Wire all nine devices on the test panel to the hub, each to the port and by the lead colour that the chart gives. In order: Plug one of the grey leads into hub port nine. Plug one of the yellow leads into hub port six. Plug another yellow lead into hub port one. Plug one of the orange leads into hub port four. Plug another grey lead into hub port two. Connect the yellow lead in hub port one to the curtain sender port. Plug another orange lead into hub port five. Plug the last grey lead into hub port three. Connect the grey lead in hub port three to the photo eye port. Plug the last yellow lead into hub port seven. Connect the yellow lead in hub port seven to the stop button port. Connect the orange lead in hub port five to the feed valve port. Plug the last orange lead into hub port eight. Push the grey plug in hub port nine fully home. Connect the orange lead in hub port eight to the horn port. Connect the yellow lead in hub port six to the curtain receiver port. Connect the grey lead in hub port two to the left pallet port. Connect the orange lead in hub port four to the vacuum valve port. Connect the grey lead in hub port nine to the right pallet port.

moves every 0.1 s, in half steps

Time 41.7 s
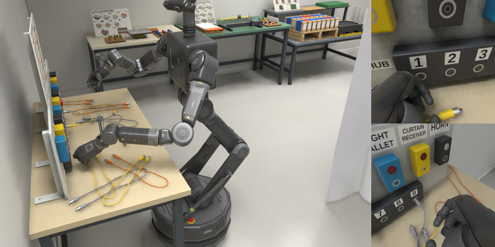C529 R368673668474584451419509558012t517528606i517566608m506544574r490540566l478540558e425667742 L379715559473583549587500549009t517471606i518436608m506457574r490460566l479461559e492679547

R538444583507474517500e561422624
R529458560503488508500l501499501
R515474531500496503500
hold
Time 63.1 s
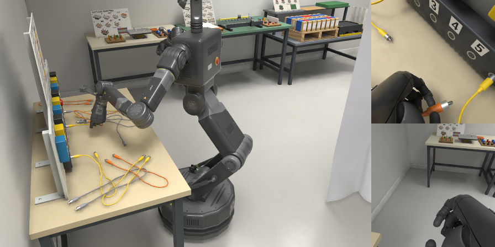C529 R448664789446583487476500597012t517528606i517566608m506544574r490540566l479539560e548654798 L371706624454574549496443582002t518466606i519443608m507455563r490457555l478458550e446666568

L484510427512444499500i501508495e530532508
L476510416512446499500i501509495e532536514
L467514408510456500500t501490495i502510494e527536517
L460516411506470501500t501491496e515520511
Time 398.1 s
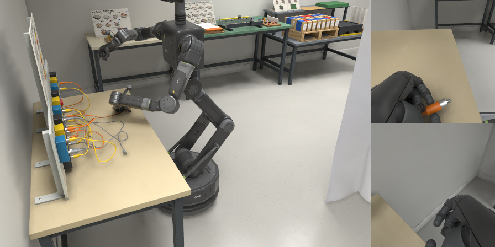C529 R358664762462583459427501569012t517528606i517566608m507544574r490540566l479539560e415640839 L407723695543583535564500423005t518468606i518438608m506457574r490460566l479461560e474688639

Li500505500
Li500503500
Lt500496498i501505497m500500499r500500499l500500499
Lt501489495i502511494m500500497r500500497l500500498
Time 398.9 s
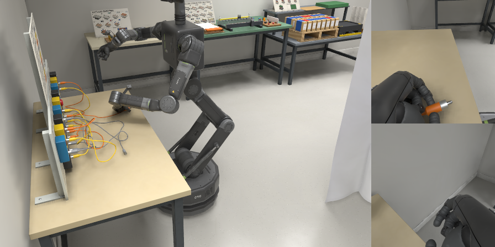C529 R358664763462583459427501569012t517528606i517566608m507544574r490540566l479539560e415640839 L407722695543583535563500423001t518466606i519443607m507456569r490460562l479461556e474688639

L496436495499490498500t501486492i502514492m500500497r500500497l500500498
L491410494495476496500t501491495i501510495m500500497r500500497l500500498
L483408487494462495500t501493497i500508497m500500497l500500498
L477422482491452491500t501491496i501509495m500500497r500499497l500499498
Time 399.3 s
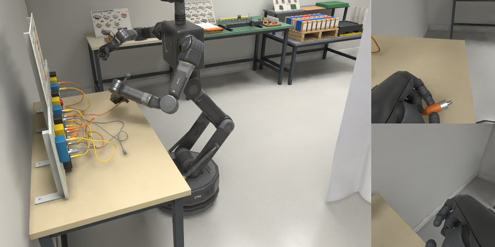C529 R358664762462583459427501569012t517528606i517566608m507544574r490540566l479539560e415640839 L404706693538583540577496437001t517466606i518443608m507456566r490460559l479460553e474686635

L472442476492446489500t501489495i502511494m500500497l500499498
L470454475492444489500t502487493i503513492m500499498
L468466474492444489500t502486492i503514491r500499499l500499499
L466470473493444488500t502484491i503516490m500499499
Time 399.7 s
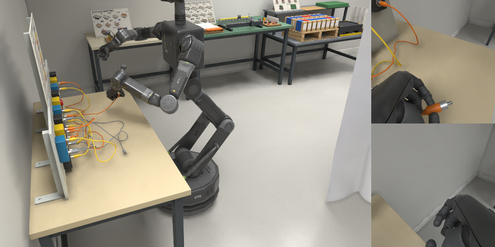C529 R358664762462583459427501569012t517528606i517566608m507544574r490540566l479539560e415640839 L398697689528584547594487467001t517466606i518443608m507456563r490459557l478459551e474684633

L463476470496444488500r499498499
L460480469496446488500t502486493i503514492
L460482469498444487500t502488494i501512493e482498516
L462484468498446487500t502489495i502511494e479498518
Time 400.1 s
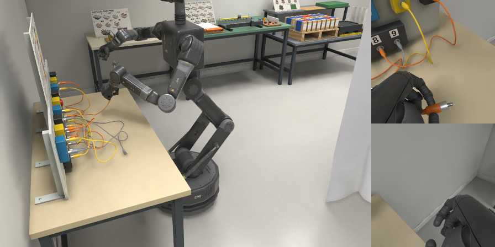C529 R358664762462583459427501569012t517528606i517566608m507544574r490540566l479539560e415640839 L388693683514582555596476512001t516466606i522443608m507455563r490457556l478459551e471683634

L464486467499444486500t502488494i501512493
L464488467499446486500t502492496i497508495r500499499l500499499
L462488468502444486500t503490496i498510495
L462490468502444486500t503489495i497511494r500499500
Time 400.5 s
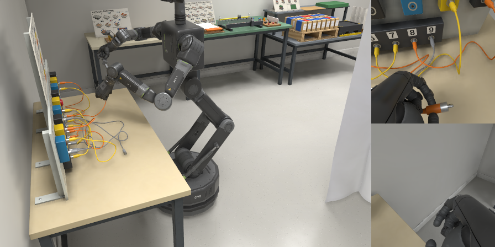C529 R357664762462583459427501569012t517528606i517566608m507544574r490540566l479539560e415640839 L379691676500581558581466548002t516466606i520443608m507455563r490457555l478458550e466682638

L461492467503444488500t502490495i500511494e470484510
L464492467506446488500t502491496i501510495e470476497
L464492464506446488500t502492496i502509495e470472492
L465492466507446490500e471472494
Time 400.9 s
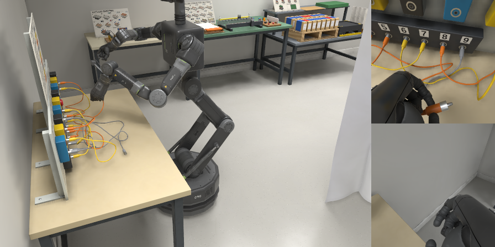C529 R357664762462583459427501569012t517528606i517566608m507544574r490540566l479539560e415640839 L372689670486580559558458570002t516466607i518443608m507455563r490456556l478458550e460678638

L465490466510444490500e471470494
L468492466510444490500e470466490
L468492464511444492500e472464488
L467492462511446495500e472466493
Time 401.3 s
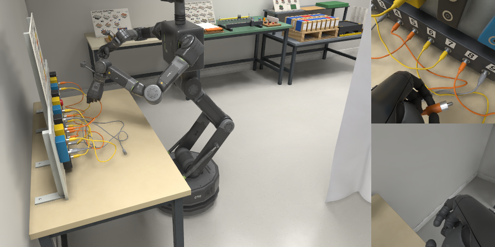C529 R357664762462583459427501569012t517528606i517566608m507544574r490540566l479539560e415640839 L363688662466576555519449584002t517466606i519443608m507455563r490456556l478458550e454672636

L469490461512444496500e474466494
L471490460514444495500e476462490
L473488453515444497500e477464492
L472484444513446498500e478468496
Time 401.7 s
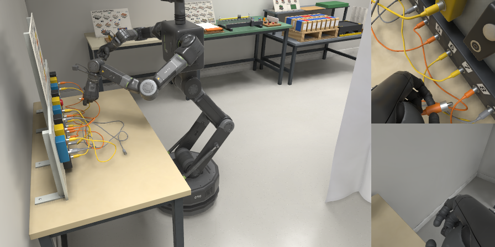C529 R357664762462583459427501569012t517528606i517566608m507544574r490540566l479539560e415640839 L356686652448573545484440579002t517466606i519443608m507455563r490456556l478458550e449664634

L467480435512450499500e477460492
L459476423510460500500e472452493
L458480429506474501500l501500501e473454500
L461488454503488500500t502491496i502510495e475462510
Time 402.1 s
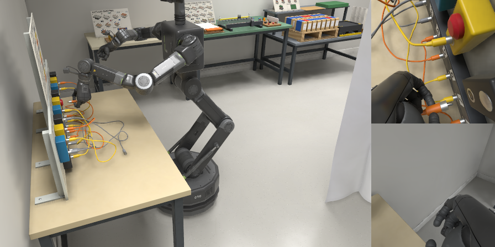C529 R357664762462583459427501569012t517528606i517566608m507544574r490540566l479539560e415640839 L347682638438571535465436569002t517466606i519443608m507455563r490456556l478458551e444655634

L472492476t502489495i502511494
Lt502487493i502513492
Lt502486492i502514491
L504498499498500501500t502490495i501510494
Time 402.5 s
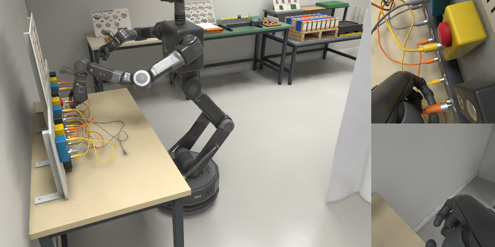C529 R357664762462583459427501569012t517528606i517566608m507544574r490540566l479539560e415640839 L344682636438571534465436569001t516466606i520443608m507455563r490456556l478458551e441652635

Lt502492497i500509496
hold
L502498499i501509495
hold
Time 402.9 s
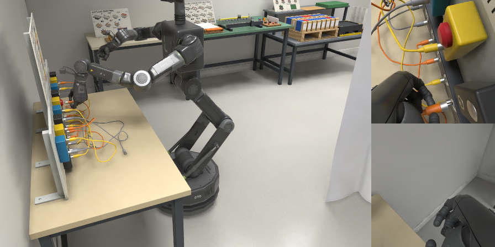C529 R357664762462583459427501569012t517528606i517566608m507544574r490540566l479539560e415640839 L344682636438571534465436569002t517466607i518443609m507455563r490456556l478458551e441652635

L500496500504502495500
L499494498506504488500
L496494498505504484500
L493496498504504485500
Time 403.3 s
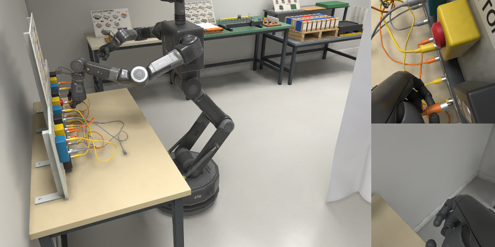C529 R357664762462583459427501569012t517528606i517566608m507544574r490540566l479539560e415640839 L343682636445574538461437567002t517466607i518443609m507455563r490456556l478458551e438647637

L492496496505504489500
L492494496502502493500
L494496495
L494496495500500500500
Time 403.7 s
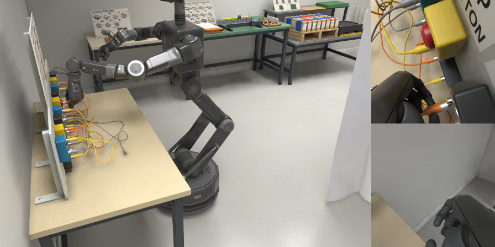C529 R357664762462583459427501569012t517528606i517566608m507544574r490540566l479539560e415640839 L341681635449576540460438567002t517466607i518443609m507455563r490456556l478458551e434641641

L495498494
L495498496500500503500
L495498496499498506500t502490495
L495496496498498507500t502489494i502511493
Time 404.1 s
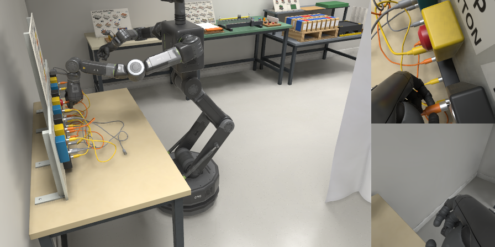C529 R358664762462583459427501569012t517528606i517566608m507544574r490540566l479539560e415640839 L340681635447575539461437567002t516466606i518443608m507455563r490456556l478458551e433640642

L494496495496498508500t503487493i503513492
L492496496496498508500t503486493i503514491
L492498496498498507500t503485492i503516490
L492496496498498507500t504483491i504517489
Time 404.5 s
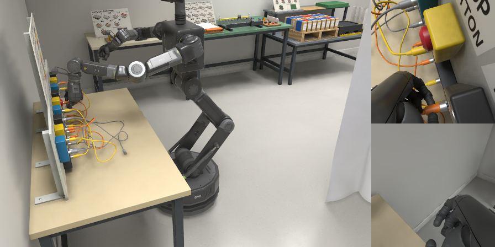C529 R358664762462583459427501569012t517528606i517566608m507544574r490540566l479539560e415640839 L339682634443574537462437568001t515465605i519443608m507455563r490456556l478458551e434642641

L489496495499498508500
L489494495498498507500
L489496495t504484492
L490494497500500503500
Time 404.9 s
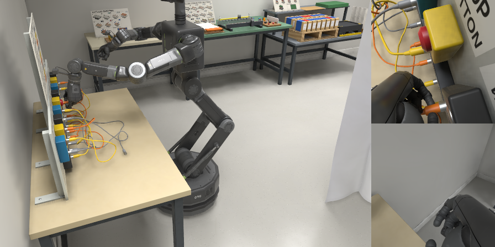C529 R358664762462583459427501569012t517528606i517566608m507544574r490540566l479539560e415640839 L338682634441573535463437568001t515465605i518443608m507455563r490456556l478458551e435643641

L492494496
L491494494
hold
hold
hold
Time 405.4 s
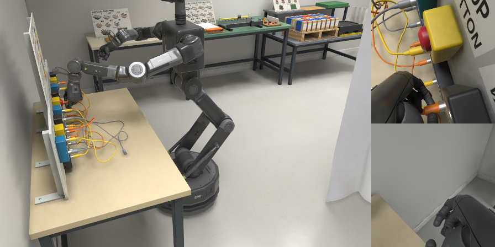C529 R358664763462583459427501569012t517528606i517566608m507544574r490540566l479539560e415640839 L338681634440572535463436568001t515465605i518443608m507455563r490456556l478458551e435643641

R492506479 L498496497
R482512459500496500500 L502498499
R472520434500484500500e465532456 L506498501
R463524418500472500500e467530455 L508498501t503487494i503513493
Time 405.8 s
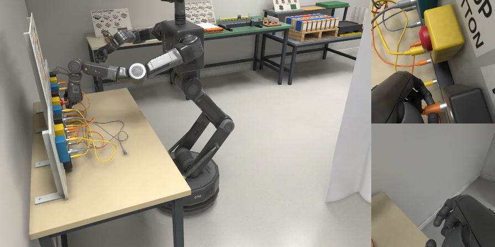C529 R354666755464583457424501565012t517528606i517566608m507544574r490540566l479539560e411645833 L338682634440572535464436568001t516465606i518443608m507455563r490456556l478458551e436645640

R460530405500462500500e467530452 Lt501495498i501505498
R460532401501456502500 L504498499t499500500i500499500
R462532404501456502500 L503496500t499501500
R465530412500462500500 L506492501t500502499i500499499
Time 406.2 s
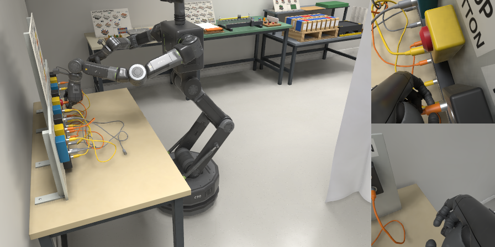C529 R347673737476583450410500544012t517528606i517566608m507544574r490540566l479539560e404651822 L339681634440572535464436568003t516466606i518441609m507455563r490456556l478458551e436645639

R473524428498476501500 L515476504t500503500i500499499
R481516447500488503500 L529454506t500506501i499494499m500500502r500501501l500501501
R494506472 L557438500496504501500t500505501i499494499m500501506r500500503l500500503
L585434488490508500500t501502500i499496498m500502507r500501504l500501504e546522437
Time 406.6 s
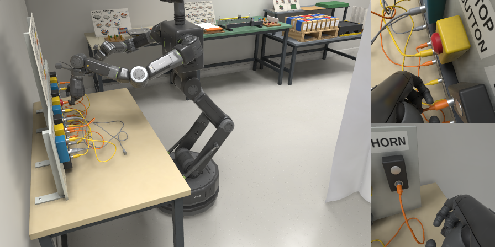C529 R342678723484583447405500530012t517528606i517566608m507544574r490540566l479539560e401655814 L344674635440572535465437569012t516472607i517435608m507456565r490457557l478458552e439647635

L597454449479514498500i500499500m500501507r500502506l501502506e561518421
R502496499 L594474419469520498500t501500500m500500506r500502504
L600492410462526498500t501500500l500501502
L608502417458526501500r500500502l500500502
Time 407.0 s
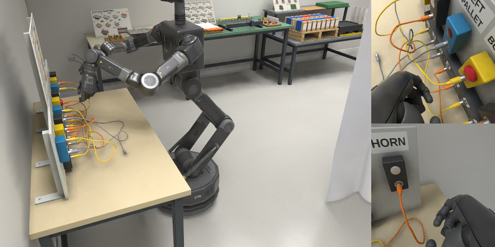C529 R342678724483583447405500530012t517528606i517566608m507544574r490540566l479539560e401655814 L364668622445579527474453584012t517472607i517434608m507457573r490459563l478460558e454652618

L618504434458528503500r500500502
L626500448458528503500r500500502e632508423
L633494462459526505500l501501501e643492428
L634488474460526507500r500501501e650478438
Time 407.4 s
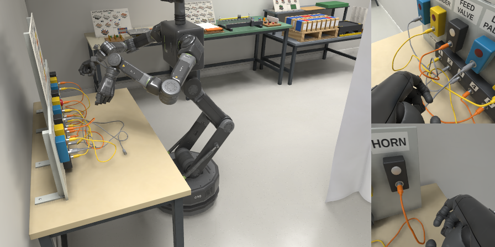C529 R342678723483583447405500530012t517528606i517566608m507544574r490540566l479539560e401655814 L390668610446583512492481598012t517472606i517434608m507456574r490459565l478460559e481654603

L633484485466524508500e652468451
L622480495475518506500e641446462
L599480500486510505500e611442476
L573484501494504502500
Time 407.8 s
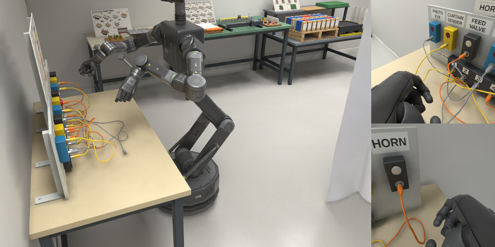C529 R342677723483583447405500530012t517528606i517566608m507544574r490540566l479539560e401655814 L415665608444583503506500600012t517472606i517434608m507456574r490460566l479461560e510644595

L537490503
L511494502
hold
hold
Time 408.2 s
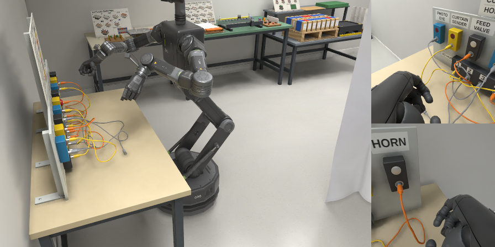C529 R342678723483583447405500530012t517528606i517566608m507544574r490540566l479539560e401655814 L419664608444582503506501600012t517472606i517434608m507456574r490460566l479461560e515641594

hold
hold
hold
R502500503 L500498503
hold
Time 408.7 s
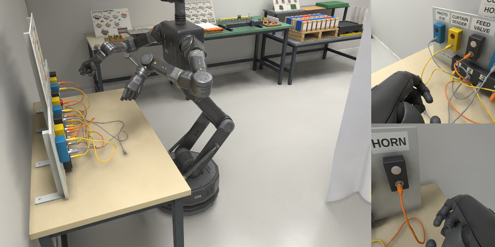C529 R342678723483583447405500530012t517528606i517566608m507544574r490540566l479539560e401655814 L419664608444583503506501600012t517472606i517434608m507456574r490460566l479461560e515641594

hold
hold
B500503503
B499510511
B497521523
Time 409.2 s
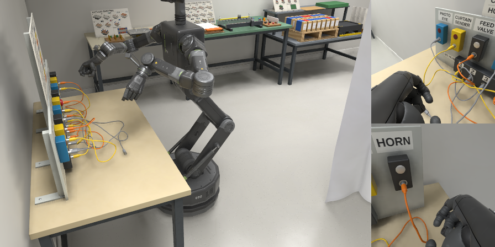C529 R343678719484583446404500528012t517528606i517566608m507544574r490540566l479539560e401655812 L422663605444583502504501600012t517472606i517434608m507456574r490460566l479461560e517641593

R502496493500500500500 B495532536
R506494491 B493542548
B491549557
B490556563
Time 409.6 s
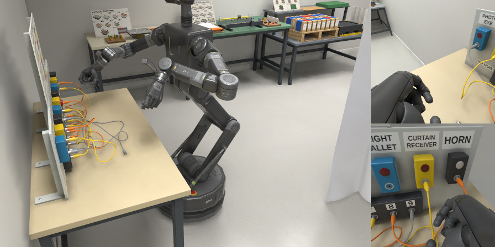C529 R356678682492583445401500514012t517528606i517566608m507544574r490540566l479539560e399655786 L451664580444583494489500599012t517472606i517434608m507456574r490460566l479461560e543641584

B489560568
B488562570
B488561570
B489560569
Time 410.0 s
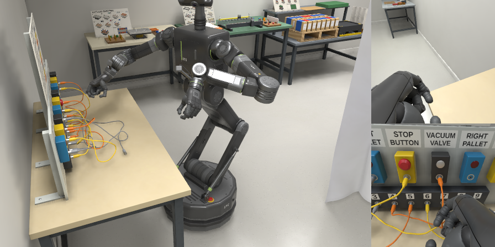C529 R382678635503583444400500494012t517528606i517566608m507544574r490540566l479539560e404655746 L495664554446583483470500595012t517472606i517434608m507456574r490460566l479461560e584641576

B490555564
B491549556
B493542547
B495531535
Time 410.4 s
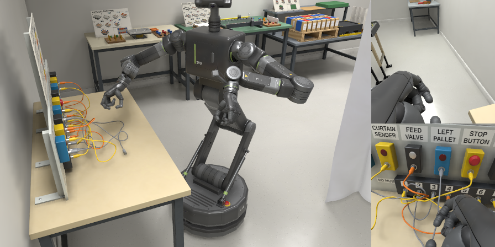C529 R409677602512583446402500479012t517528606i517566608m507544574r490540566l479539560e413655714 L534664540449582475456500590012t517472606i517434608m507456574r490460566l479461560e620641576

B497520523
B499509511
hold
hold
